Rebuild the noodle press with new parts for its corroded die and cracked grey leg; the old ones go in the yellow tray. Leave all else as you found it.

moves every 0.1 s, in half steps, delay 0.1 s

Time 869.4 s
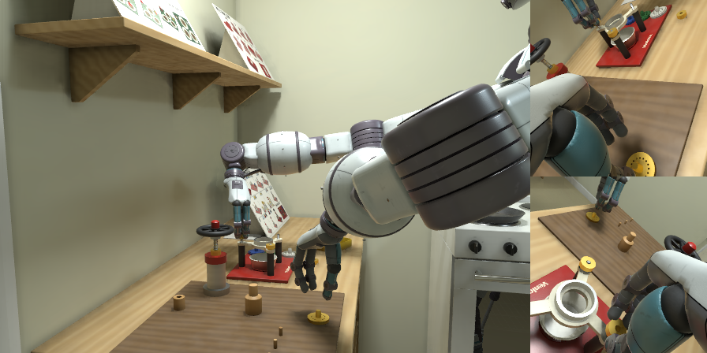C507 R481584583500600500506500400017t521539653i533576654m508575654e583516595 L529594490499600499559500419040t521472653i534412654m509412654e547510357

hold
hold
R500500500
hold
R500502500
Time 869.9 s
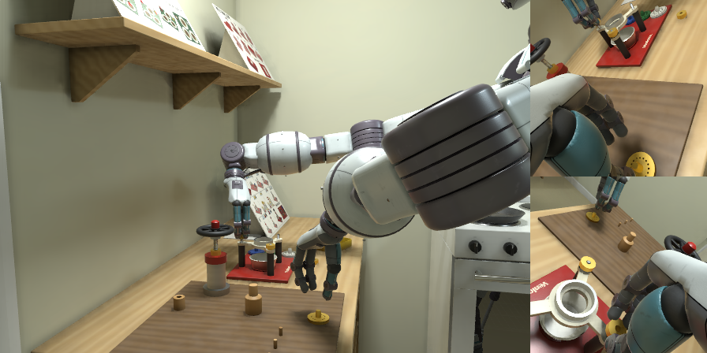C507 R481584583500600500506500400017t521539653i533576654m508575654e583516595 L529594490499600499559500419040t521472653i534412654m509412654e547510357

hold
R500504500
R500504500
R500506500
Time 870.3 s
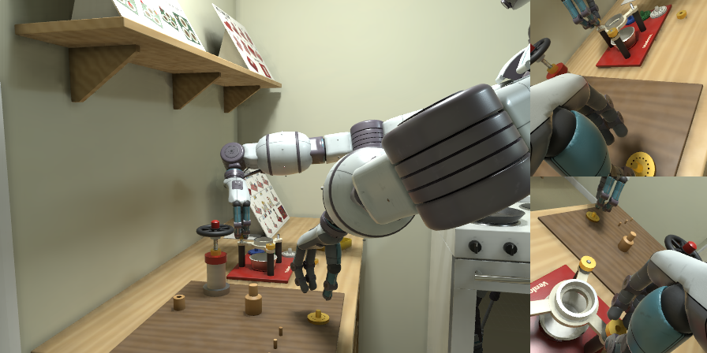C507 R481585583500600500506500400017t521539653i533576654m508575654e583516595 L529594490499600499559500419040t521472653i534412654m509412654e547510357

hold
R500502500
R500502500
R500504500
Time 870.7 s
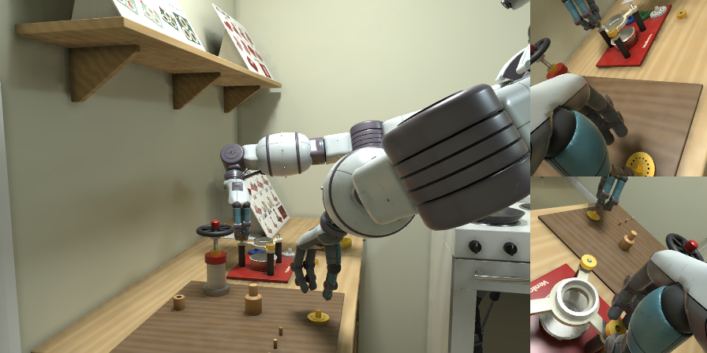C507 R481586583500600500506500400017t521539653i533576654m508575654e582516595 L529594490499600499559500419040t521472653i534412654m509412654e547510357

R500504500
R501502502
R501504502
hold
R500500500t500512497
hold
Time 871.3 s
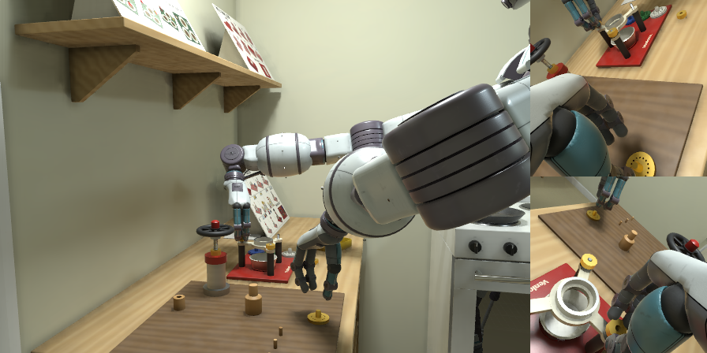C507 R481586583500600500506500400017t521539653i533576654m508575654e582516594 L529594490499600499559500419040t521472653i534412654m509412654e547510357

hold
hold
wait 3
R501500502502498499500
R501502502502500499500
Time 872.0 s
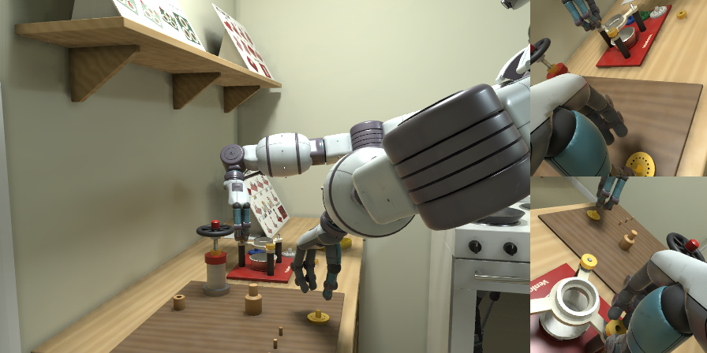C507 R481586583500600500506500400017t521539653i533576654m508575654e582516594 L529594490499600499559500419040t521472653i534412654m509412654e547510357

R501502502502516499500
R501502502500536500500
R502502504500554500500
R502502504499568503500
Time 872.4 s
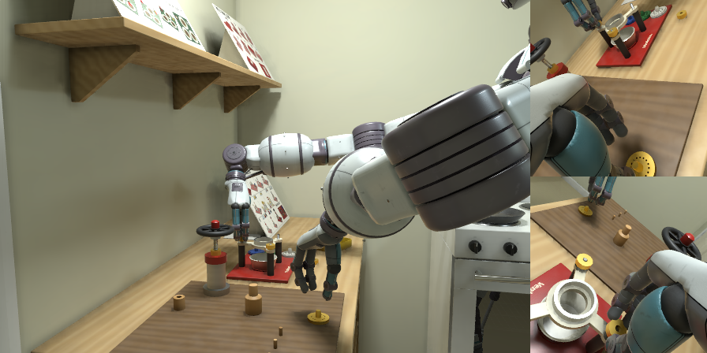C507 R481586583501600501490501401017t520539653i533576654m508576654e590520602 L529594490499600499559500419040t521472653i534412654m509412654e547510357

R504502503499576503500
R503502501499578503500
R503502501499578503500
R503502501499576503500
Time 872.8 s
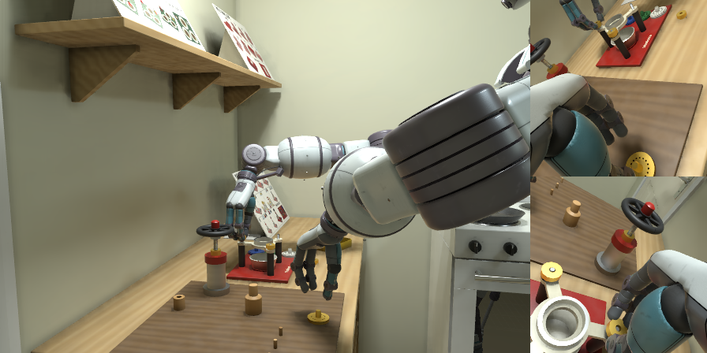C507 R481586583501600502439502420017t520539653i533576654m508576654e606525616 L529594490499600499559500419040t521472653i534412654m509412654e547510357

R503502501497576504500
R503502501499576503500
R503502501499576503500t503511497
R502502499499578503500
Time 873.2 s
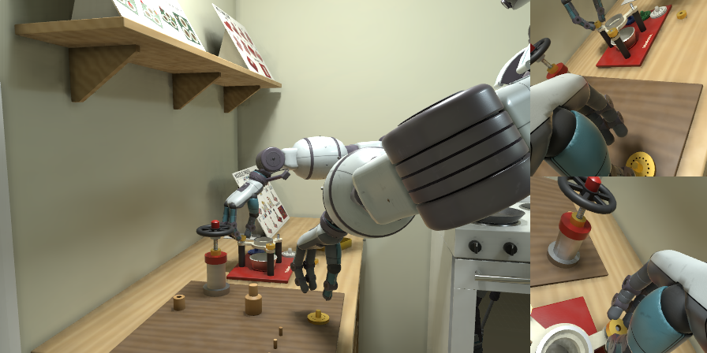C507 R481586583501600501409501458017t520539653i533577654m509576654e613525621 L529594490499600499559500419040t521472653i534412654m509412654e547510357

R502504499501578502500
R502504499501576502500
R502502499501570502500
R500500500500482500500
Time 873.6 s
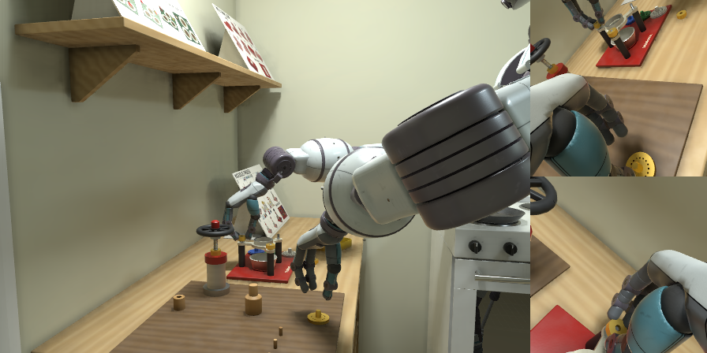C507 R481586583500600500402500519017t521539653i533577654m509576654e615530620 L529594490499600499559500419040t521472653i534412654m509412654e547510357

hold
hold
hold
hold
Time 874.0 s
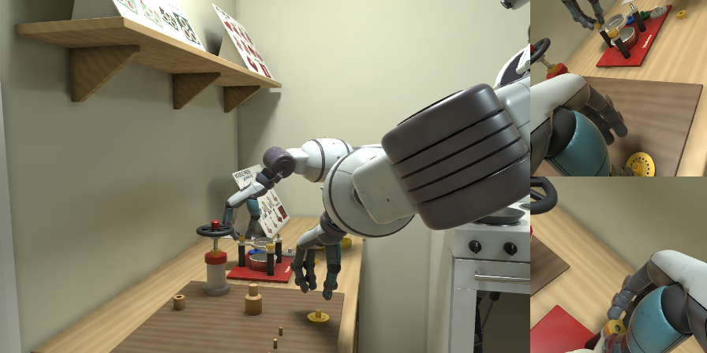C507 R481586583500600500400500505016t523539653i533577654m508575654e616528621 L529594490499600499559500419040t521472653i534412654m509412654e547510357

Rt499511497
hold
R501502497500504500500
R501502497500516500500
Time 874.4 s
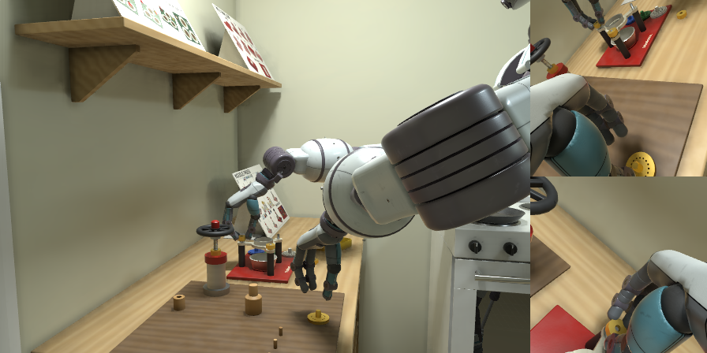C507 R481586583500600500400500505016t522539653i533577654m508575654e616528621 L529594490499600499559500419040t521472653i534412654m509412654e547510357

R501502497500532500500
R501504497500548500500
R499502498502556499500
R499502498502560499500
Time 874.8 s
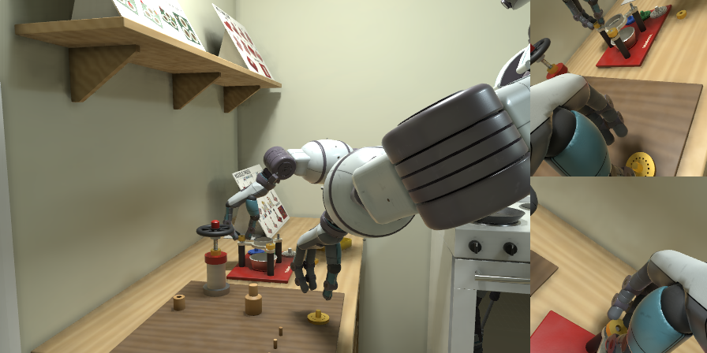C507 R481586582500600499405500531016t520539653i533576654m508576654e613531618 L529594490499600499559500419040t521472653i534412654m509412654e547510357

R499502498502562499500
R499502498502562499500
R500502500502562499500
R500502500502560499500
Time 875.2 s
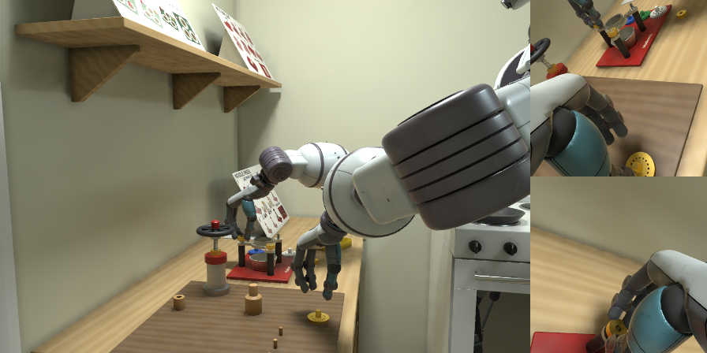C507 R481586582500600499428501569017t520539653i533576654m508576654e606536609 L529594490499600499559500419040t521472653i534412654m509412654e547510357

R499502498502560499500
R499502498504562498500
R499502498504562498500
R500502500502562499500
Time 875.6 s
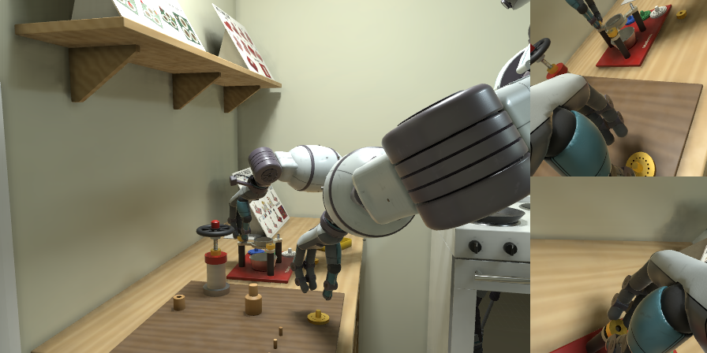C507 R481586582500600499459501591017t520539653i533576654m508576654e600538601 L529594490499600499559500419040t521472653i534412654m509412654e547510357

R500502500502556499500
R502502499502544499500
R502502499501528497500t503512497
R501502497501514497500
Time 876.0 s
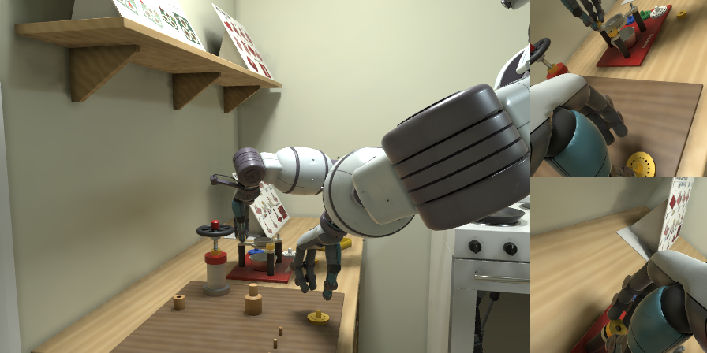C507 R481586582499600499500501600017t520539653i533576654m508576654e591540589 L529594490499600499559500419040t521472653i534412654m509412654e547510357

R502502499
hold
hold
hold
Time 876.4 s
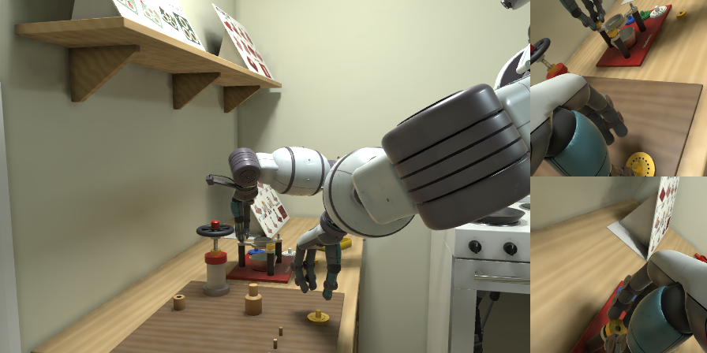C507 R481586582500600500504500600017t522539653i533576654m508576654e590540588 L529594490499600499559500419040t521472653i534412654m509412654e547510357

hold
Rt501509498i499494498m500496498
Rt500503499i500498499m500499499
Rt500499500i500501500m500501500
hold
Rt500499500i499501500m500501500
R500502500t500499500m500501500
Rt500497500i500503500m500503500
Rt500494500i500506500m500508500
Rt500495500i500507500
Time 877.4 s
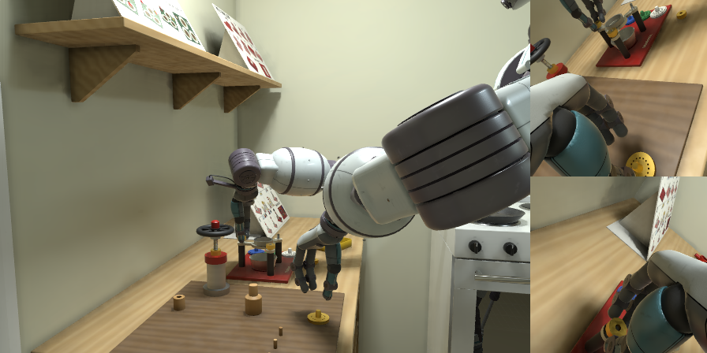C507 R481587582500600500504500600024t521535653i533581654m508579654e590540588 L529594490499600499559500419040t521472653i534412654m509412654e547510357

Ri500504500m500504500
R500500500500496500500i500500501
R500500500500476500500
R500500500500452500500
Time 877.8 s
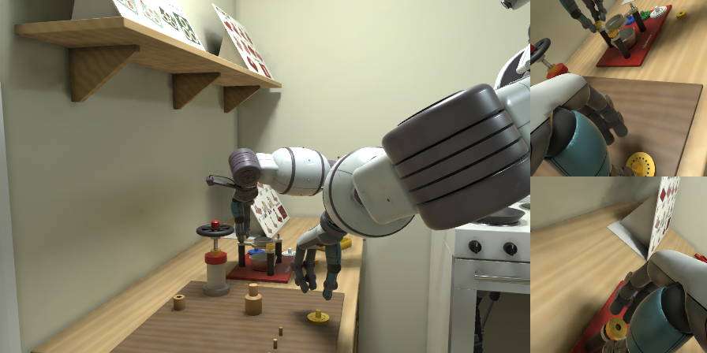C507 R481587582500600500501500600033t521532653i533585655m508585654e591540590 L529594490499600499559500419040t521472653i534412654m509412654e547510357

R501500502500428500500e554496571
R501502502498410501500e568490584
R504500503498402501500e576486587
R503500501498400501500e575484581
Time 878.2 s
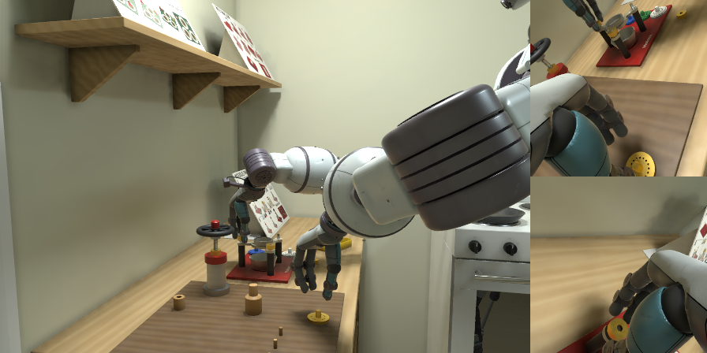C507 R481587582501600501456500590033t521531653i533584655m508585654e600539601 L529594490499600499559500419040t521472653i534412654m509412654e547510357

R503500501496400502500e568480571
R503500501496402502500e558476560
R499498503496410502500e542464552
R499500503496418502500e525460541
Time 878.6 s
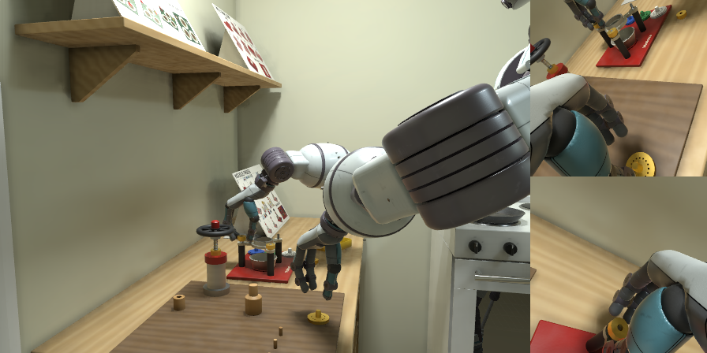C507 R481587582501600502407500538033t521531653i533584655m508585654e613534615 L529594490499600499559500419040t521472653i534412654m509412654e547510357

R500498504496424500500e515466528
R499496503496428500500e505476513
R499500503496430500500e495486503
R498500501496432500500e485492492
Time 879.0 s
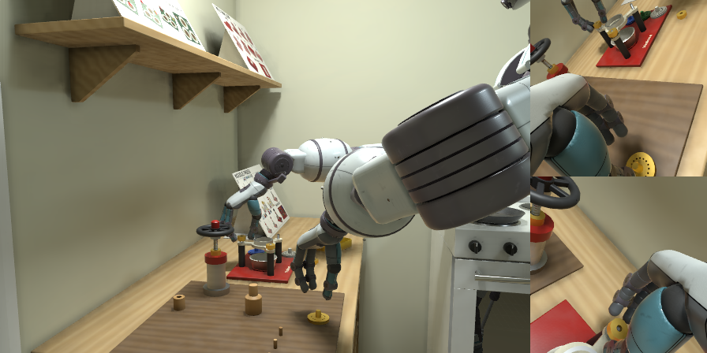C507 R481587582501600502403501476033t521531653i533584655m508585654e615526621 L529594490499600499559500419040t521472653i534412654m509412654e547510357

R498498501496432500500
R498498501498430501500
R498500501498426501500
R500500500499420498500
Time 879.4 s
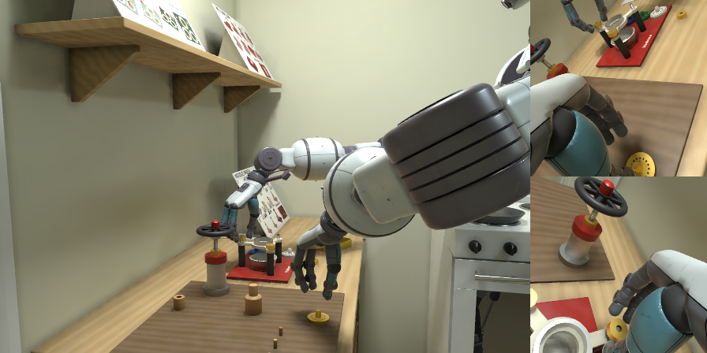C507 R481587583499600501427500431033t521531653i533584655m508585654e608526616 L529594490499600499559500419040t521472653i534412654m509412654e547510357

R497500499499414498500
R497500499501408497500
R499498498501416497500
R498496496501436497500
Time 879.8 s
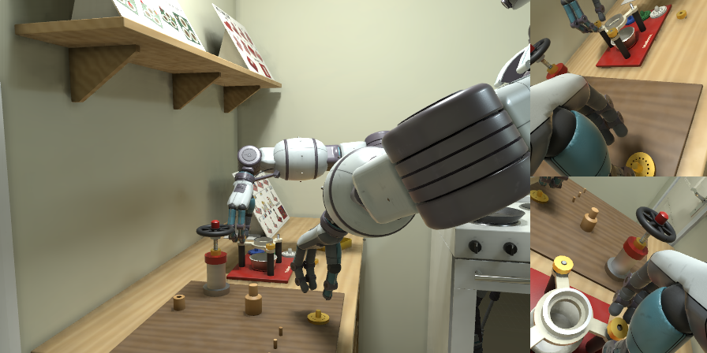C507 R481587583499600500474500403033t521531653i533584655m508585654e594524605 L529594490499600499559500419040t521472653i534412654m509412654e547510357

R501498497501460497500
R502498499501482497500
hold
hold
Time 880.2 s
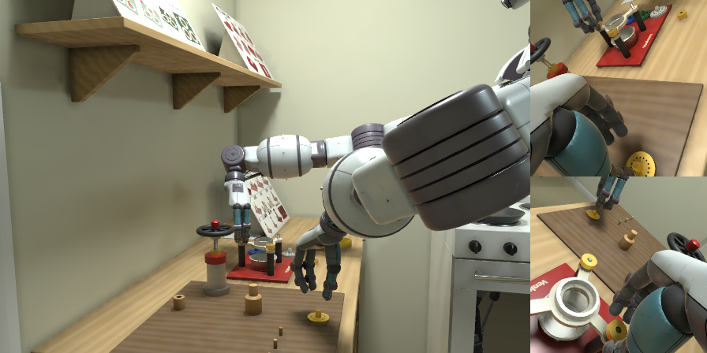C507 R481587583499600499506499400033t521531653i533584655m508585654e583519594 L529594490499600499559500419040t521472653i534412654m509412654e547510357

hold
hold
Rt500502500i500497499m501499500
Rt500505500i500493499m501496500
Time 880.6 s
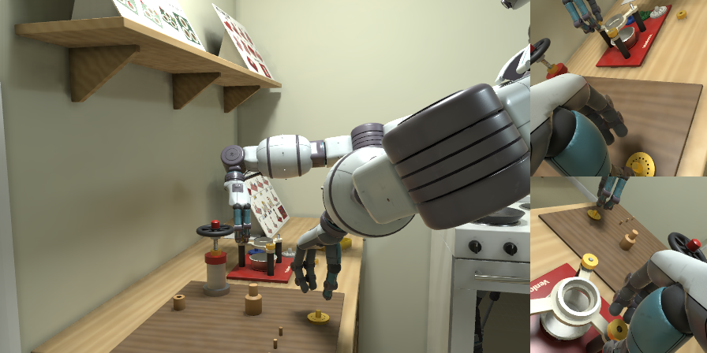C507 R481587583500600500506500400033t521531653i533584655m508585654e583518594 L529594490499600499559500419040t521472653i534412654m509412654e547510357

Ri500494500
Rt500504500i500496500m500496500
Rt500504500i500496500m500496500
Rt500499500i500495500m500496500
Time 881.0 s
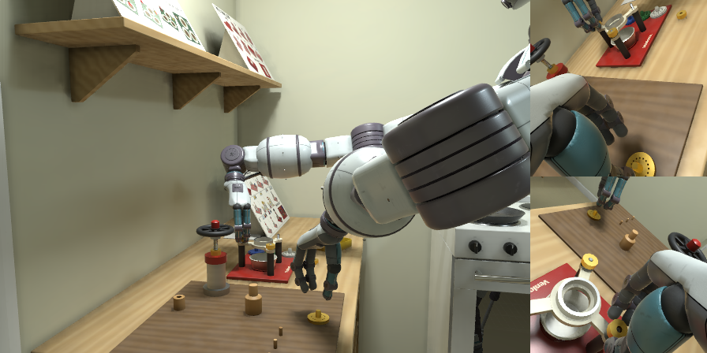C507 R481587583500600500506500400022t521536653i533578655m509580654e583518594 L529594490499600499559500419040t521472653i534412654m509412654e547510357

Ri500495500m500495500
Rt500503500i500499500m500499500
Rt501510498i500499499m499498499
Rt501516496i499497498m499497498
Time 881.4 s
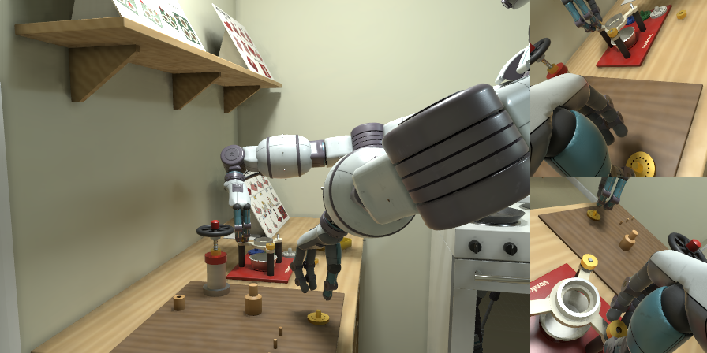C507 R481587582500600500506500400020t521535653i534574655m509577655e583518594 L529594490499600499559500419040t521472653i534412654m509412654e547510357

R500500500500502500500t501516496i499495498m499495498
R499500498500518500500i499493498m500493497e521504528
R499498498500538500500
R500498500500560500500m500495498
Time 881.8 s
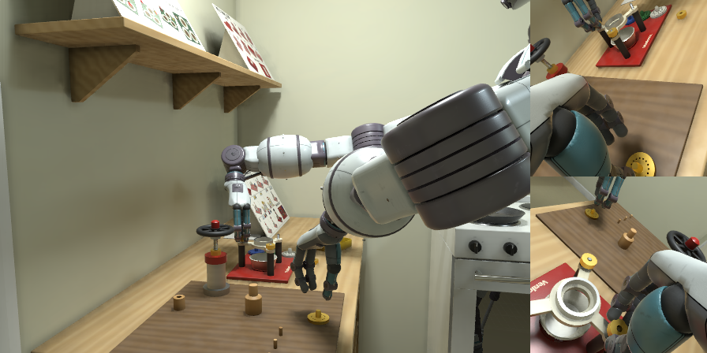C507 R481587583500600501497501400017t521538653i534575654m509577654e587520599 L529594490499600499559500419040t521472653i534412654m509412654e547510357

R500500500498574501500
R502500499499580503500
R502500499499580503500e584518567
R502500499499576503500e572506558
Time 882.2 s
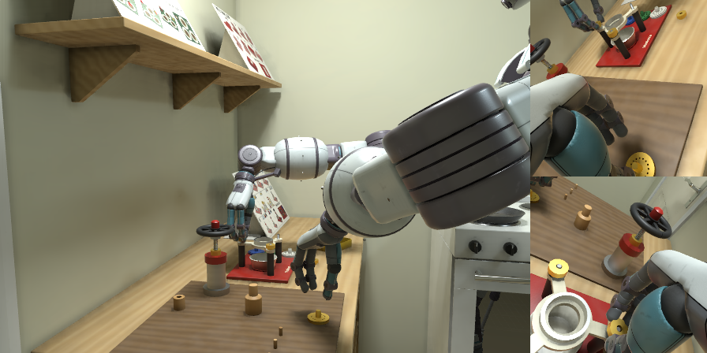C507 R481587583501600501447502415017t520539653i534574654m509577654e604525614 L529594490499600499559500419040t521472653i534412654m509412654e547510357

R500500500497574504500
R500500500499572503500e549512531
R500500500499570503500
R500500500501570502500
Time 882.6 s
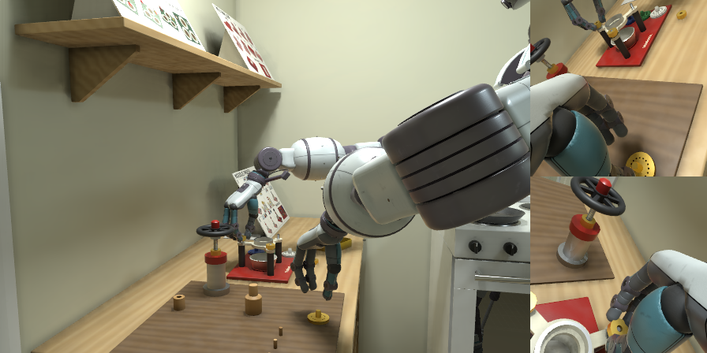C507 R481587582501600500411501455016t520539653i534574654m509577654e614527620 L529594490499600499559500419040t521472653i534412654m509412654e547510357

R500500500501570502500t504514496m500494498
R500500500501570502500
R500500500503574501500
R499502498503578501500
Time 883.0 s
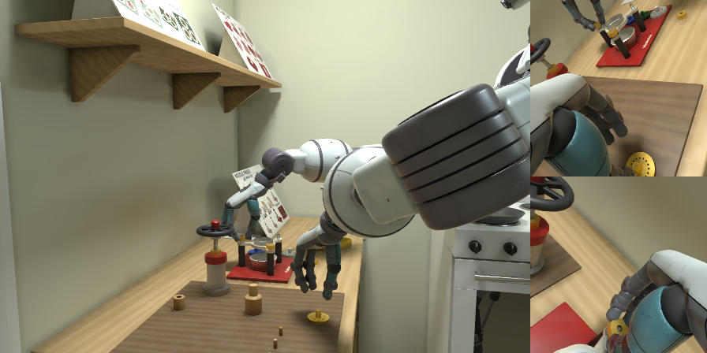C507 R481587582500600499400500505016t521539653i534575655m509578654e616530620 L529594490499600499559500419040t521472653i534412654m509412654e547510357

R499502498503580501500
R500500500502582499500e458520458
R500500500504582498500e449514452
R499502498504580498500e443514441
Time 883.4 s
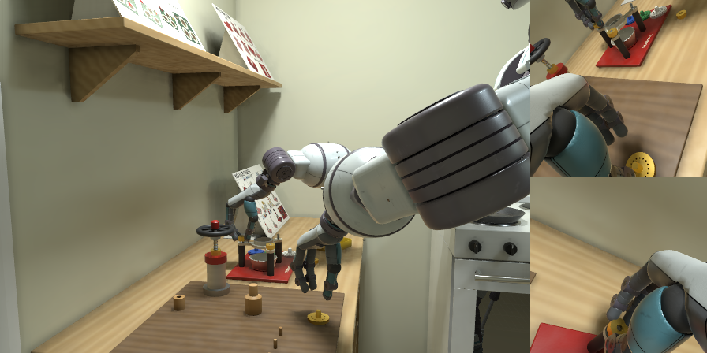C507 R481587582499600498420500560016t521540653i534575655m509578654e609535612 L529594490499600499559500419040t521472653i534412654m509412654e547510357

R499502498503580496500e440516434
R500500500503580496500e435512430
R500502500503582496500e435510425
R500500500503576496500
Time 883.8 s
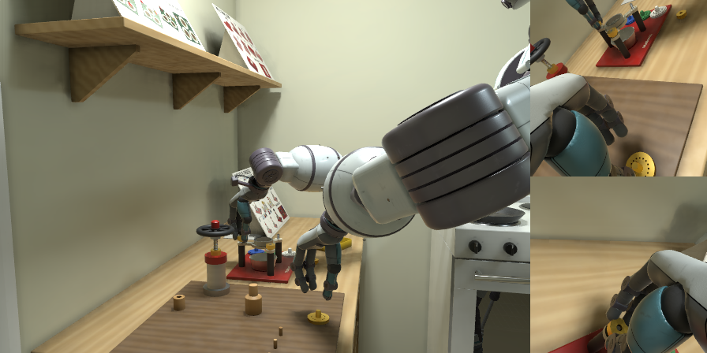C507 R481587582499600498466501594016t521540653i534575655m509578654e597538599 L529594490499600499559500419040t521472653i534412654m509412654e547510357

R502500499503558496500t503512497i498492498
R502500499503536496500
R503500501503518496500
hold
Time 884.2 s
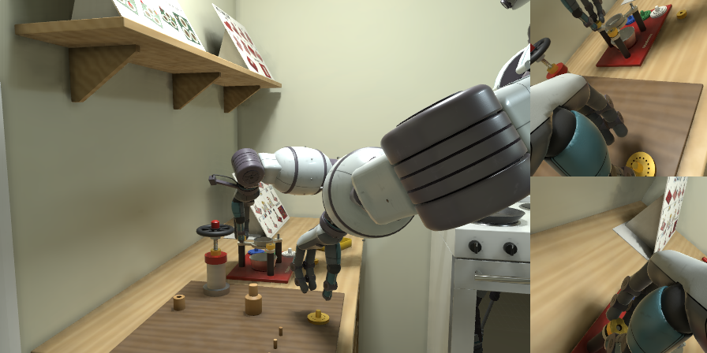C507 R481587582499600499502501600016t522539653i534575655m509577654e590538590 L529594490499600499559500419040t521472653i534412654m509412654e547510357

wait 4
Rt501509498i498493498m500496499
Rt500503499i499498499m500499499
Rt500499500i500501500m500501500
hold
Rt500499500i500501500m500501500
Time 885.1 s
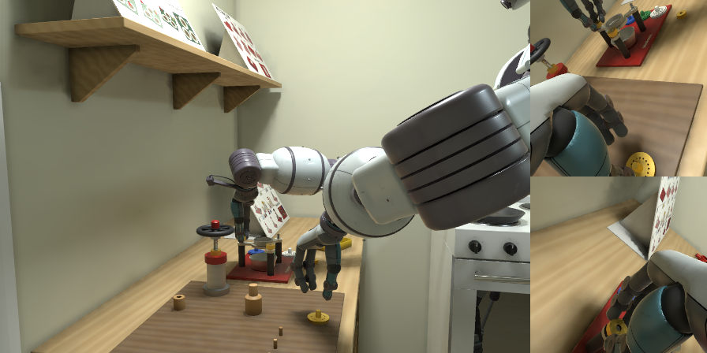C507 R481587582500600500504500600020t522537653i534577655m509578654e590538589 L529594490499600499559500419040t521472653i534412654m509412654e547510357

Rm500501500
Rt500497500i500503500m500503500
Rt500493500i499508500m500506500
Rt499494500i499509499
Rt499497500i499504499m500502500
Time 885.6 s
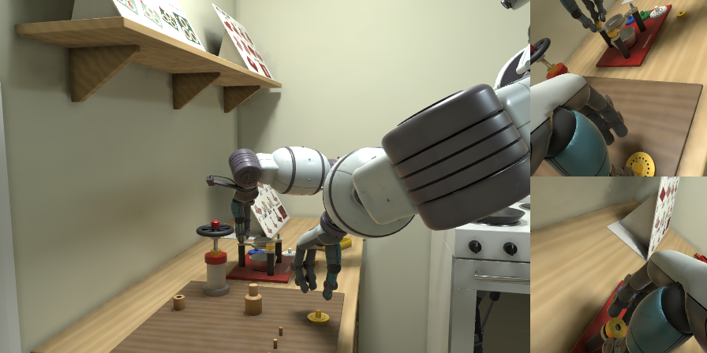C507 R481587582500600500504500600030t522533653i534583655m509583654e590538589 L529594490499600499559500419040t521472653i534412654m509412654e547510357

R500500500500496500500
R498500501500476500500i500498500
R500500500500452500500t500501500e534496548
R501500502500428500500m500501500e552492572
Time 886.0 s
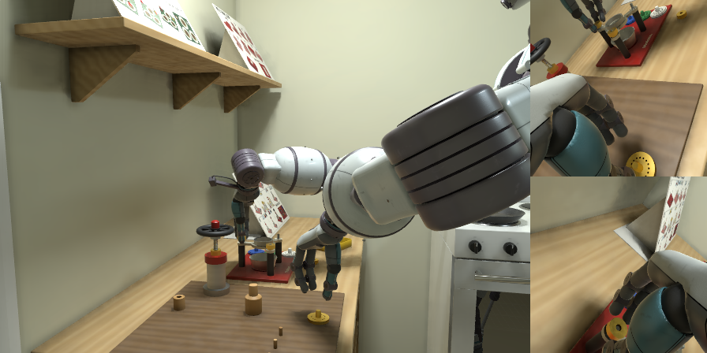C507 R481587582500600500486500599032t521531653i533584654m509584654e593538594 L529594490499600499559500419040t521472653i534412654m509412654e547510357

R501498502498410501500e567488583
R503500501498402501500e574486583
R503498501498400501500e571480578
R503500501496402502500e567478569
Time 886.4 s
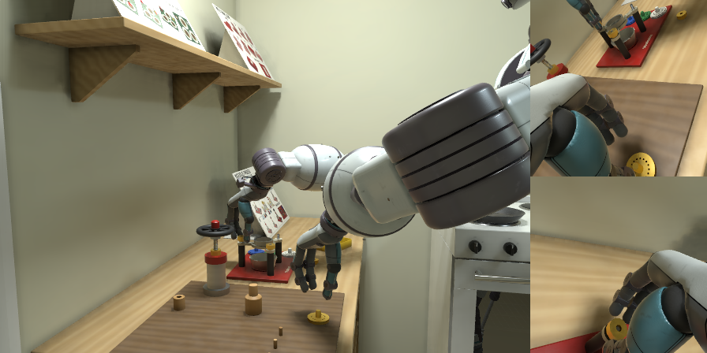C507 R481587582501600502427500568032t522532653i533584654m509585654e607535610 L529594490499600499559500419040t521472653i534412654m509412654e547510357

R501498502496404502500e558474560
R501498502496410502500e542466551
R501500502496416500500e527462540
R499498503496422500500e514466527
